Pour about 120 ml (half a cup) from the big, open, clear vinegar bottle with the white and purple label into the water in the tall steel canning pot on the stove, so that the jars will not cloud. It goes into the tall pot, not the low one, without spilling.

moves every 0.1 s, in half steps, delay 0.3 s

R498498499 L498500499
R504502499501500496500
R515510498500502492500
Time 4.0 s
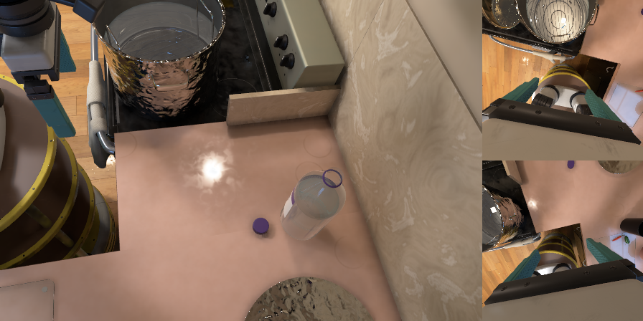C562 R448620333500600500519500402110e368586319 L405609401500600500519500402110e331585419

R535520495500504485500 L496498501
R556532490501506480500
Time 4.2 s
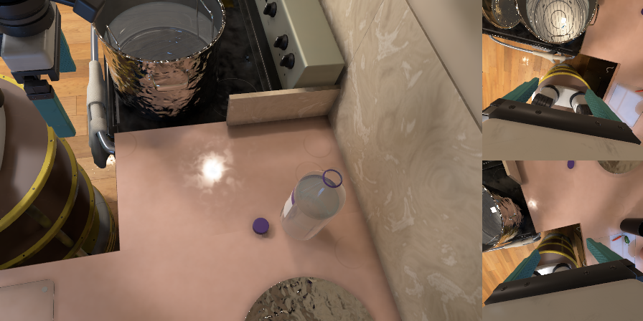C562 R448620333500600500519500402110e369586319 L405609401500600500519500402110e331585419

R574542486501508473500
R583552485499508471500
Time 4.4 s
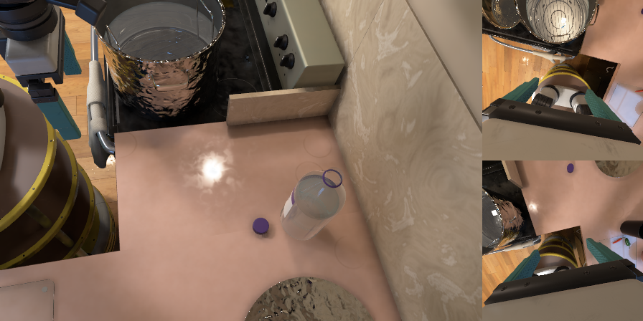C562 R451621332504600500518499402110e368586319 L405609401500600500519500402110e331585419

R587558484500506469500
R587560484500506469500
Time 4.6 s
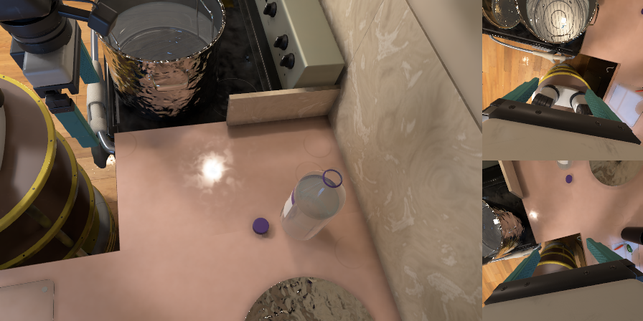C562 R456624332509600500517499401110e368586319 L405609401500600500519500402110e331585419

R583562483499506471500
R581564482501504471500
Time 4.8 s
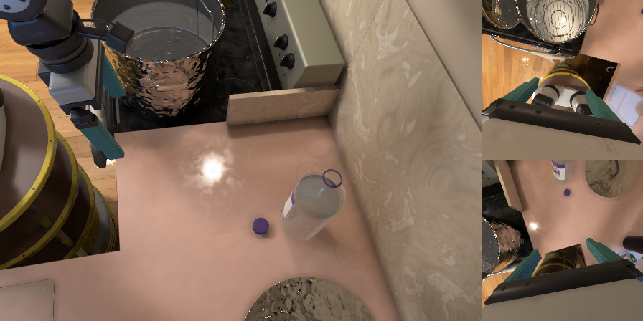C562 R465630330519598500513497401110e368586318 L405609401500600500519500402110e331585419

R581566484501504471500
R579566484500504469500
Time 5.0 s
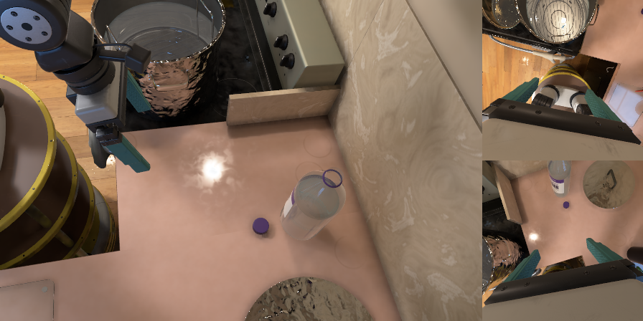C562 R475637328530595499511496401110e368586318 L405609401500600500519500402110e331585419

R578566485500502469500
R576568485500500469500
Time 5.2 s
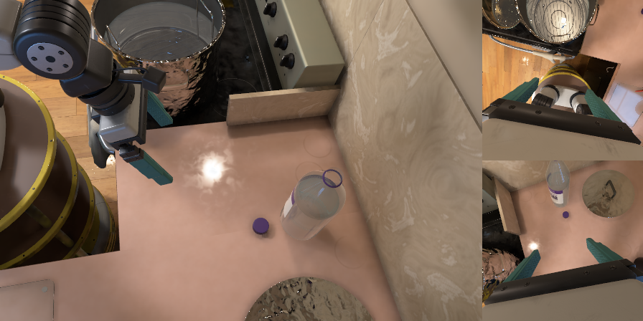C562 R486646326541591499508495400110e370586318 L405609401500600500519500402110e331585419

R576568487500500467500
R574570486503500466500
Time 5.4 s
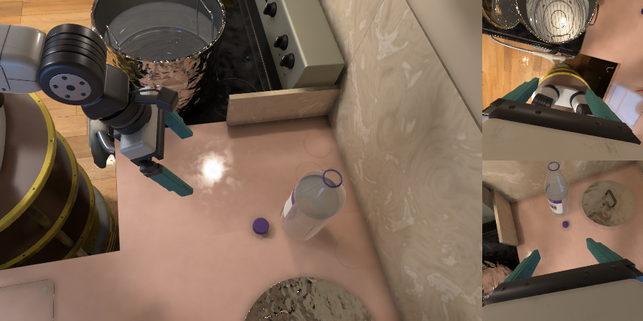C562 R495653324551586498506494400110e372587318 L405609401500600500519500402110e331585419

R571568488503498466500
R569564491503496464500
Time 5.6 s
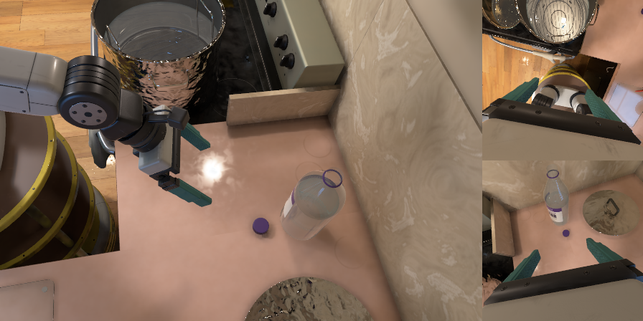C562 R504661323560580498506494400110e376588318 L405609401500600500519500402110e331585419

R562560494503496464500
R555556494503496464500
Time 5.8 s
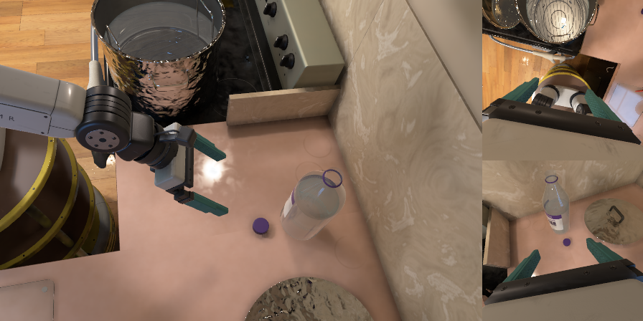C562 R512668321569572499505494400110e380589319 L405609401500600500519500402110e331585419

R550550497505494464500
R546544500507494465500
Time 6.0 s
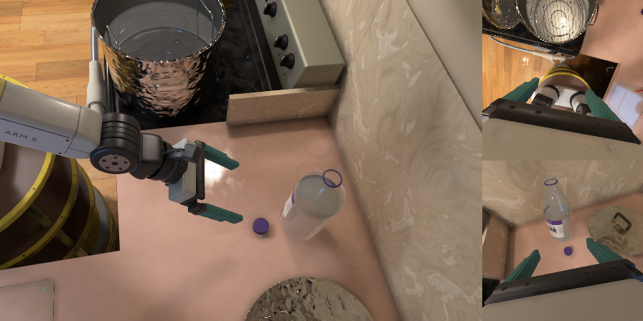C562 R518674321576565501506494400110e387591319 L405609401500600500519500402110e331585419

R537536501507494467500
R530530504508494471500
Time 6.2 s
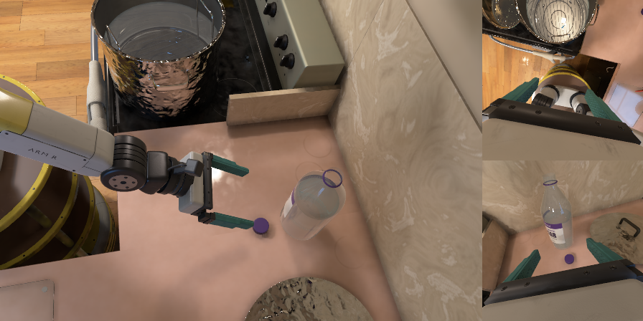C562 R526682320585552503507495400110e394594319 L405609401500600500519500402110e331585419

R520522503506494477500
R512512503505494483500
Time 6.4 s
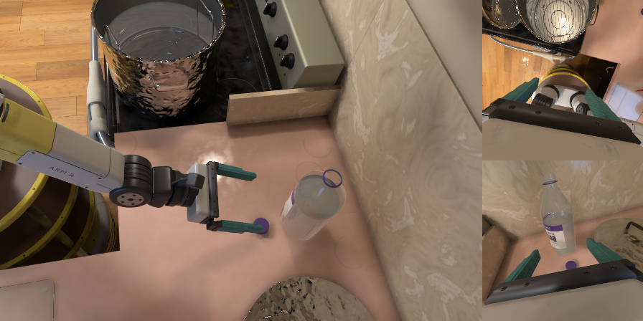C562 R531686320591541507508497400110e401598318 L405609401500600500519500402110e331585419

R504504501503498490500
hold
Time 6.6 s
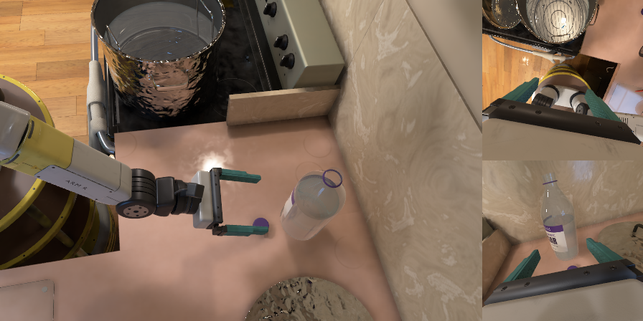C562 R534689320594532510511499401110e407603317 L405609401500600500519500402110e331585419

R498498501501500498500
hold
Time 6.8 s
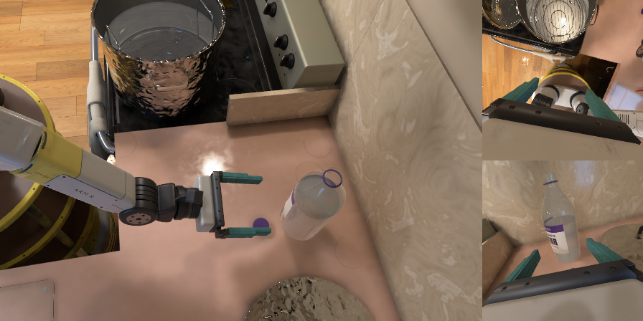C562 R535691321596527512512500401110e411606315 L405609401500600500519500402110e331585419

hold
R508500502
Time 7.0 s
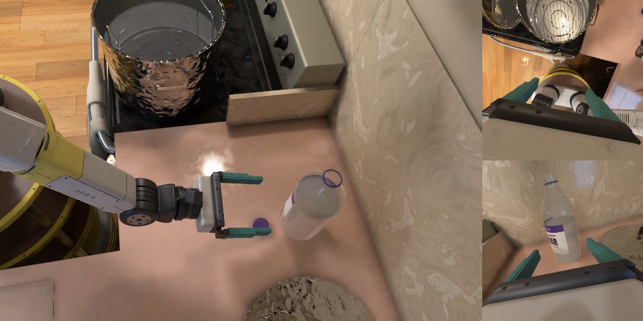C562 R535691321596526511512500401110e412606315 L405609401500600500519500402110e331585419

R520504501
R539510502
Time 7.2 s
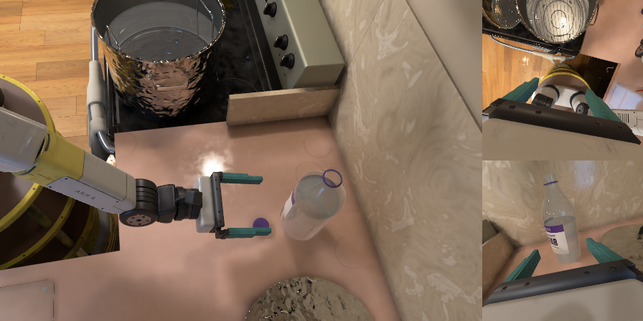C562 R535691321596526512512500401110e412606315 L405609401500600500519500402110e331585419

R556516500
R564518502
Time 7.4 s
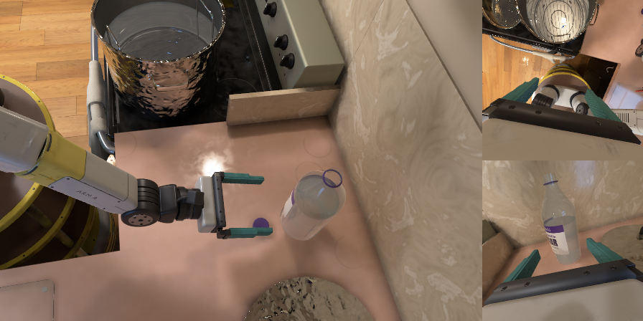C562 R537691321596526512512500401110e413607315 L405609401500600500519500402110e331585419

R561516504
R553512504
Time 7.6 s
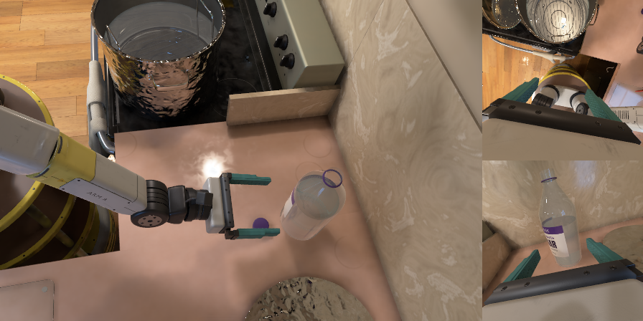C562 R540692321596526512512500401110e415609315 L405609401500600500519500402110e331585419

R545510503
R536508505
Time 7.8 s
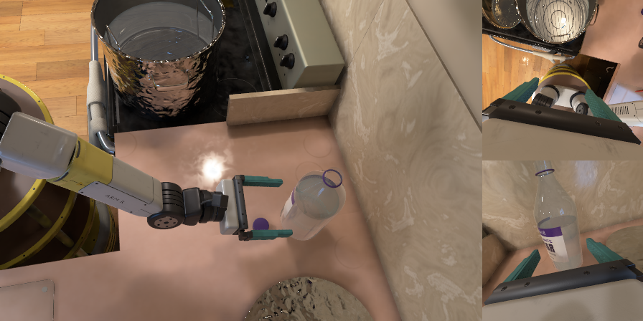C562 R549695321596526512512500401110e420614316 L405609401500600500519500402110e331585419

R530506504500500500500
R528504505
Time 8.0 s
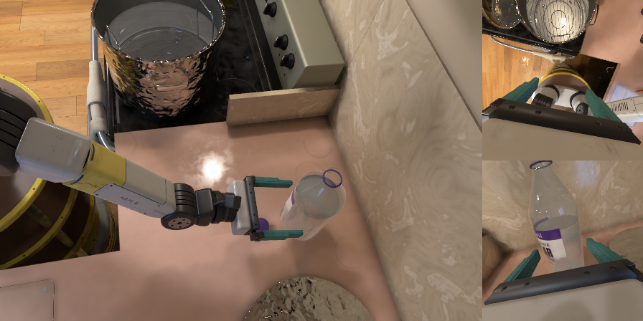C562 R554696322596526512512500401110e424618316 L405609401500600500519500402110e331585419

R528504503
R528506505
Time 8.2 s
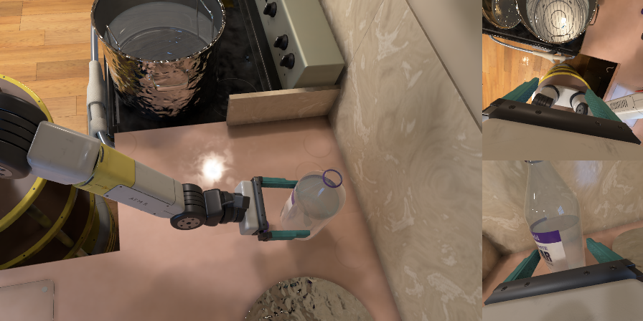C562 R559698322596526512512500401110e427621316 L405609401500600500519500402110e331585419

R526506505
R524506504
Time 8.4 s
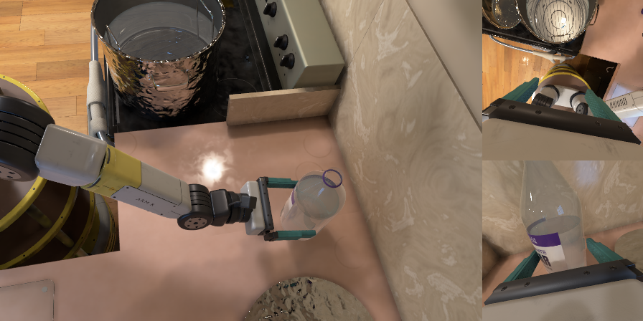C562 R563698323596526512512500401110e429623316 L405609401500600500519500402110e331585419

R524504504
R516502502
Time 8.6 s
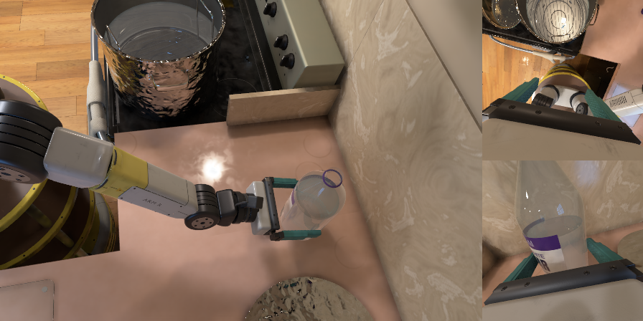C562 R566699323596526512512500401110e431626317 L405609401500600500519500402110e331585419

hold
hold
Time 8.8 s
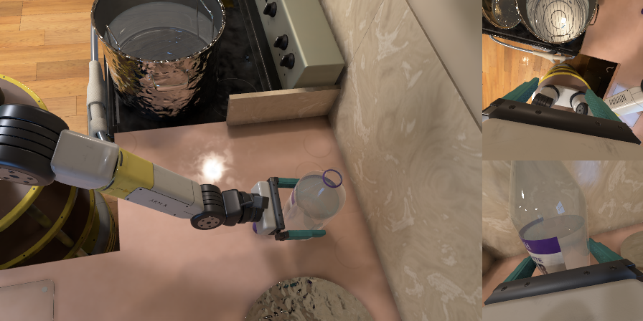C562 R569700323596526512512500401110e432628317 L405609401500600500519500402110e331585419

R498498501500500500460
R498498501500500500460
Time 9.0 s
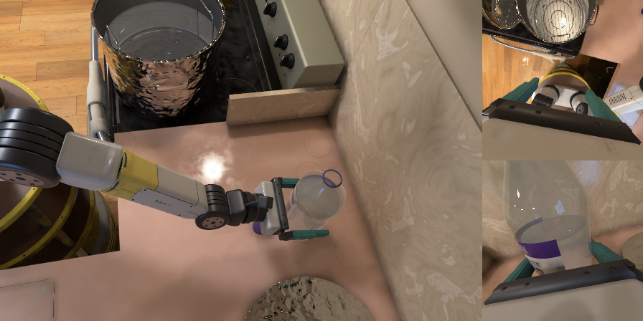C562 R570700324596526512512500401110e434630317 L405609401500600500519500402110e331585419

R498498499500500500460
R498496499500500500460
R498496499500500500490
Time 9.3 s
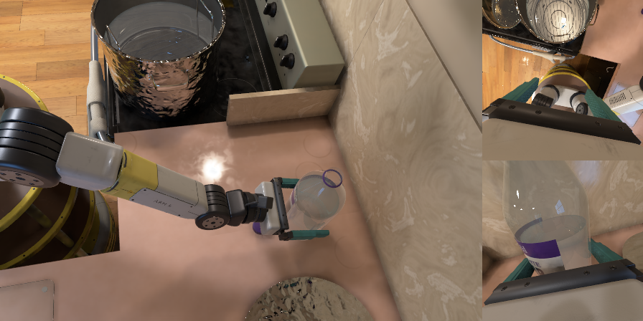C562 R570700324596526512512500401110e434630317 L405609401500600500519500402110e331585419

R498496499500500500490
R498496499500500500490
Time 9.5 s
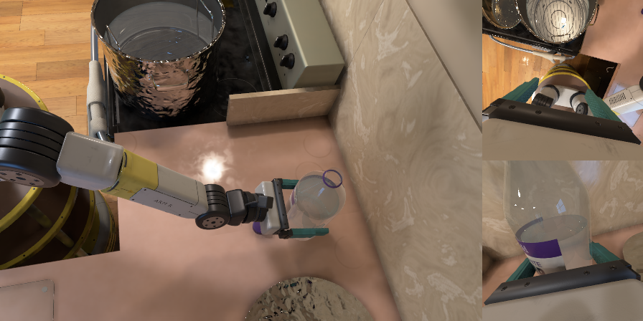C562 R571701324596526512512500401103e434630317 L405609401500600500519500402110e331585419

hold
hold
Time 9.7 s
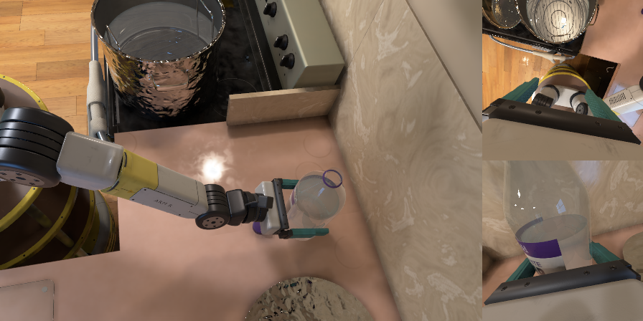C562 R571701324596526512512500401104e434630317 L405609401500600500519500402110e331585419

hold
hold
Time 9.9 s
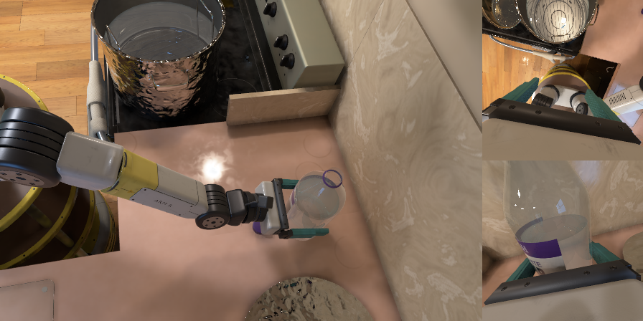C562 R571701324596526512512500401104e434630317 L405609401500600500519500402110e331585419

R498484499
R496470501
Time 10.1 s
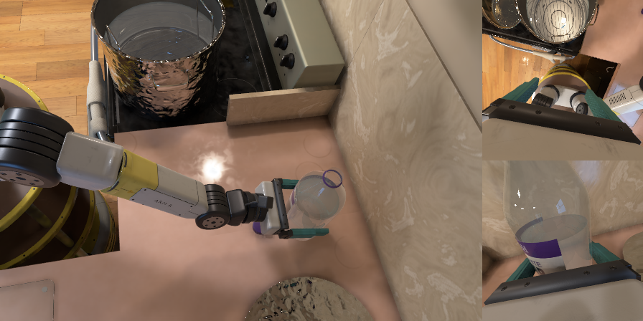C562 R571701324596526512512500401104e434630317 L405609401500600500519500402110e331585419

R492446506
R485424517
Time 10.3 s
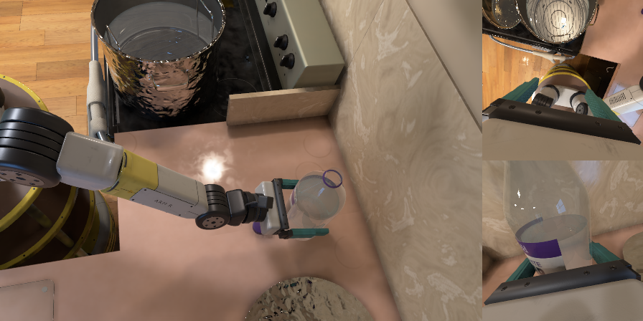C562 R571701324596526512512500401104e434630317 L405609401500600500519500402110e331585419

R474408526499498498500
R464406534495494497500
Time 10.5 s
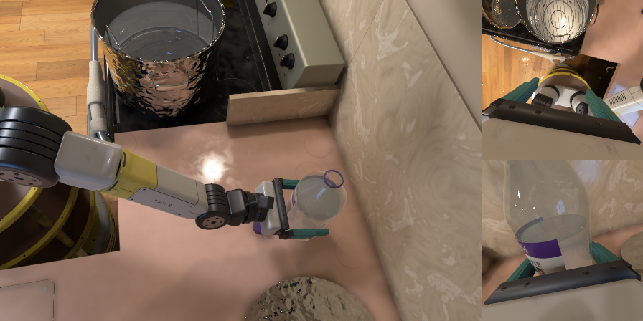C562 R570700323596527512512500401104e433629317 L406609401500600500519500402110e331585419

R458410543486490496500
R454420548481488495500
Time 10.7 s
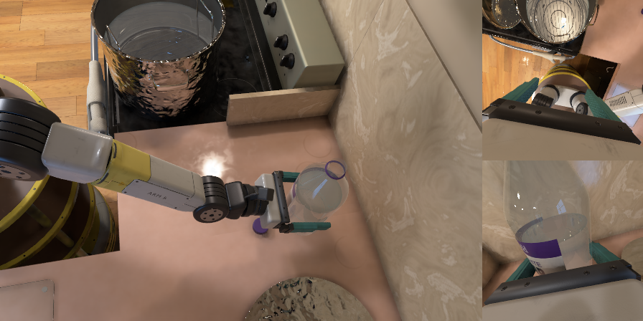C562 R569691325596527512512500401104e430625317 L405609401500600500519500402110e331585419

R451426551477486494500 L498500501
R451432551473484493500
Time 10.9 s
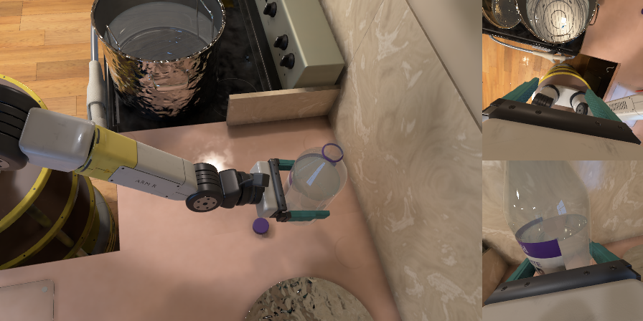C562 R564681329596526514515497401104e425618318 L405609401500600500519500402110e331585419

R451438551471484492500
R452446547471484492500
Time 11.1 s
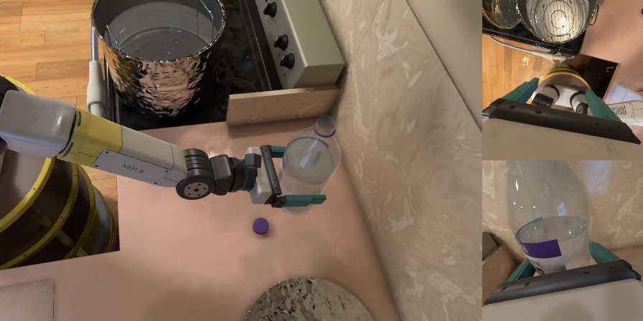C562 R561676333595526515518491402104e420612320 L405609401500600500519500402110e331585419

R454450548473484491500
R457454547474486489500
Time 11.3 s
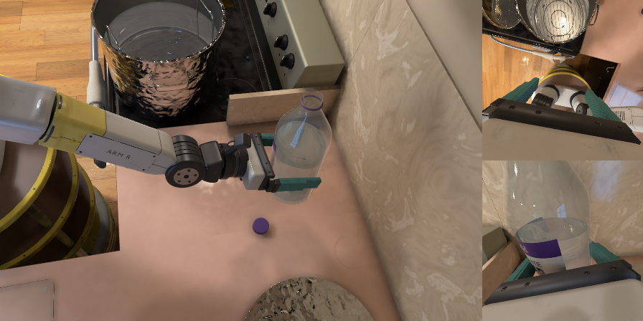C562 R556669338595525518524481405104e414607322 L405609401500600500519500402110e331585419

R457456547472486488500
R455458546472486488500
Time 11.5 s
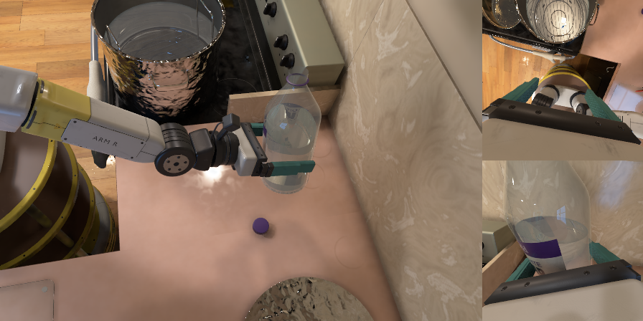C562 R549663344594525522530467410104e409603324 L405609401500600500519500402110e331585419

R455460546473486487500
R455464546473486487500
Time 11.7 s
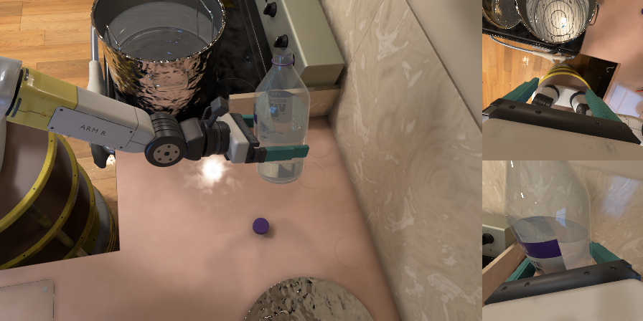C562 R545659349594523524533457416104e405600326 L405609401500600500519500402110e331585419

R457466547474486487500
R457466547475486485500
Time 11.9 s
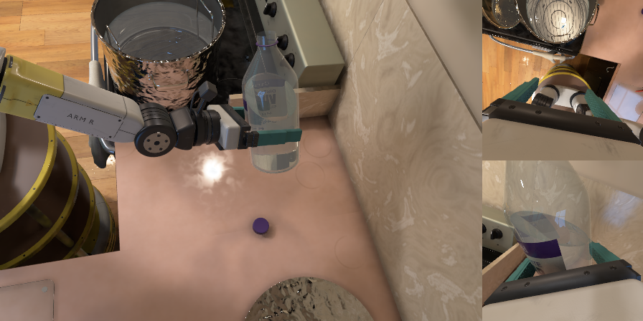C562 R541656353594523526534450421104e401597327 L405609401500600500519500402110e331585419

R455468546473488485500
R454468550473488485500
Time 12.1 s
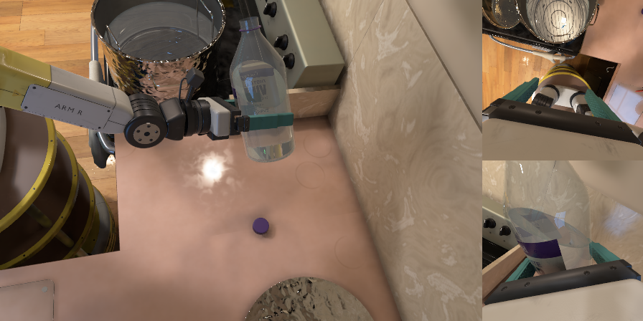C562 R536652359593520530536438430104e397595328 L405609401500600500519500402110e331585419

R452470549475488483500
R451472551475488483500
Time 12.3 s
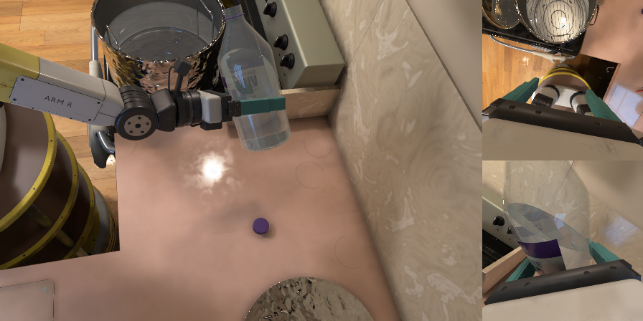C562 R531649364593518532535429439104e393593329 L405609401500600500519500402110e331585419

R449476553475490483500
R448476557475492483500
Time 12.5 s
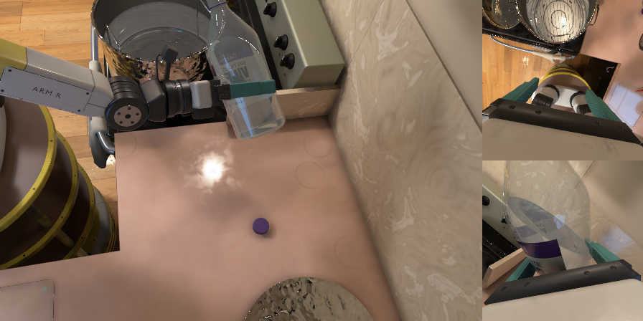C562 R526646369592516535533421448104e389591330 L405609401500600500519500402110e331585419

R450482555479494484500
R456486550485498488500
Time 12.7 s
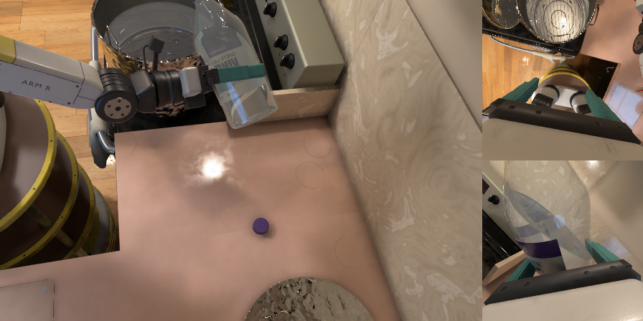C562 R521644375592514537530415457104e385590331 L405609401500600500519500402110e331585419

R467494539491500494500
R479496525497498497500
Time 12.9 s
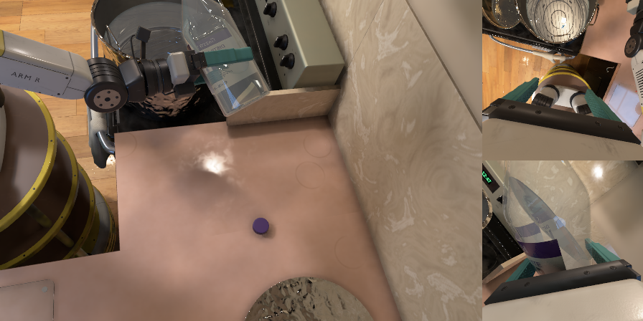C562 R517643379592512538527411464104e382589332 L405609401500600500519500402110e331585419

R489498511
R493496502500500500500
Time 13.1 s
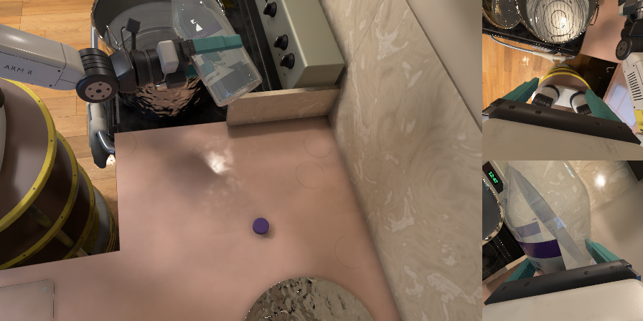C562 R511642386592510538522407471104e379588333 L405609401500600500519500402110e331585419

hold
hold
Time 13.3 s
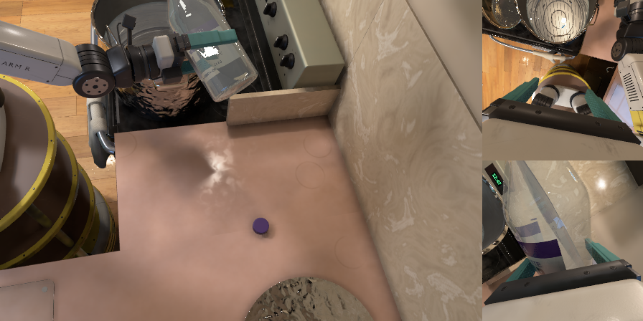C562 R510643388592509539521407472104e379588334 L405609401500600500519500402110e331585419

R498492501
hold
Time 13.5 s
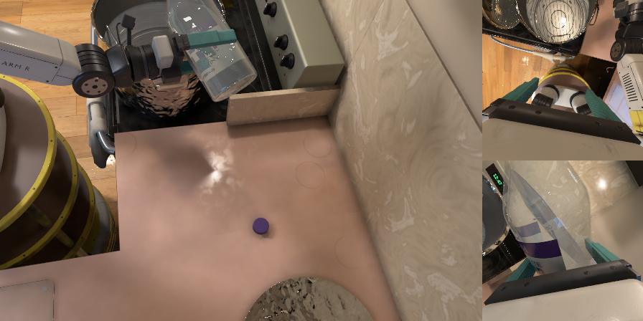C562 R510643388592509538521407472104e379588334 L405609401500600500519500402110e331585419

hold
hold
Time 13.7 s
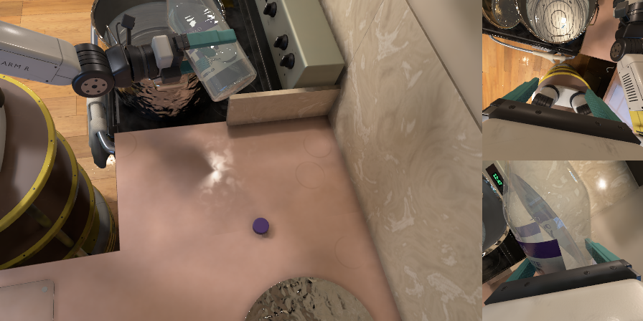C562 R509643388592509538521407472104e378588334 L405609401500600500519500402110e331585419

hold
hold
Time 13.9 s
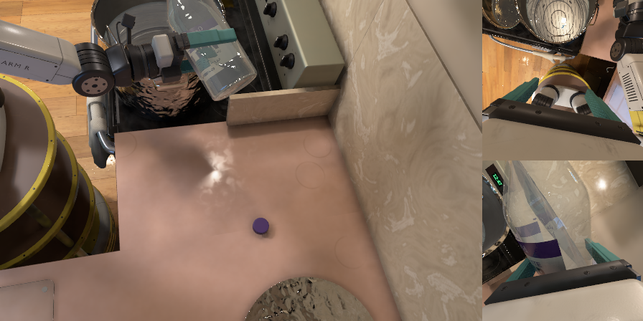C562 R510643388592509538521407472104e378588334 L405609401500600500519500402110e331585419

hold
hold
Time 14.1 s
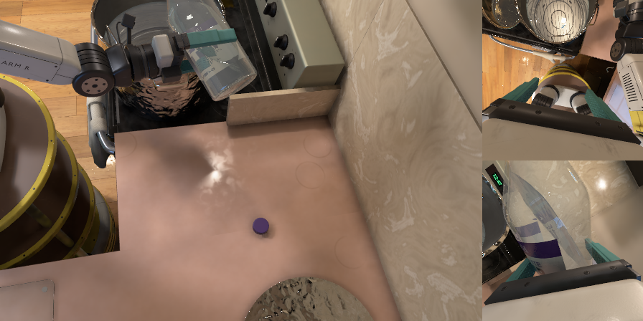C562 R510643388592509538521407472104e378588334 L405609401500600500519500402110e331585419

hold
hold
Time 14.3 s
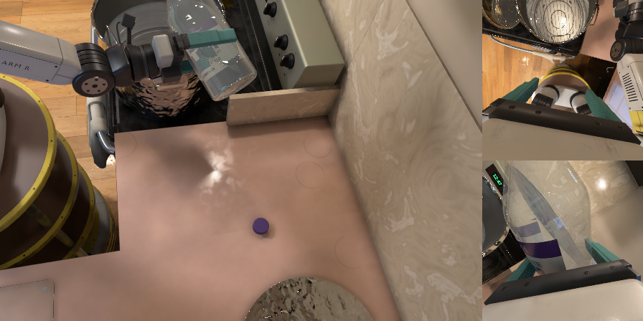C562 R510643388592509538521407472104e378588334 L405609401500600500519500402110e331585419

R496494499497500497500
R496492499493500494500
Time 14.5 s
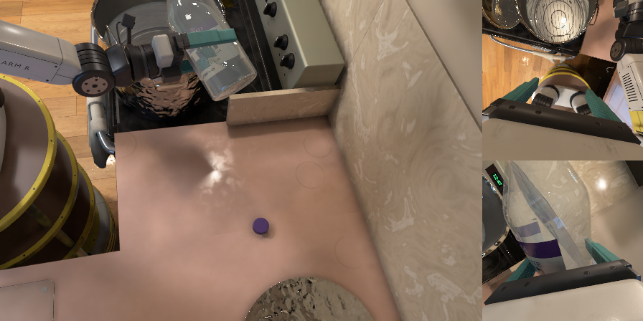C562 R510643388592509538521407472104e378588334 L405609401500600500519500402110e331585419

R498492499490500491500
R498492499486500490500
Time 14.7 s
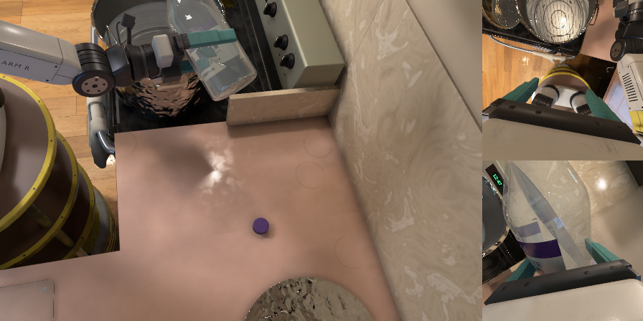C562 R510643388592509538521406472104e378588334 L405609401500600500519500402110e331585419

R498494499486500490500
R498492499487500488500
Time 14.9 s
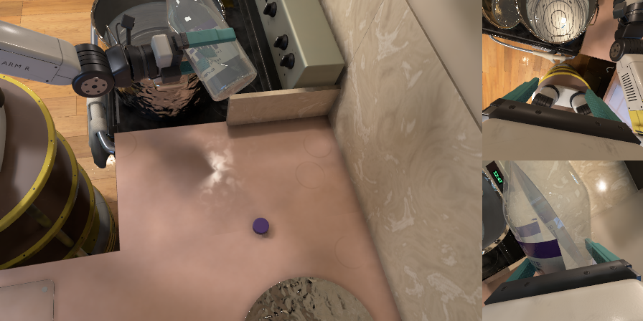C562 R509642388592508538519405475104e378588334 L405609401500600500519500402110e331585419

R496494499487500488500
R496494501490500491500
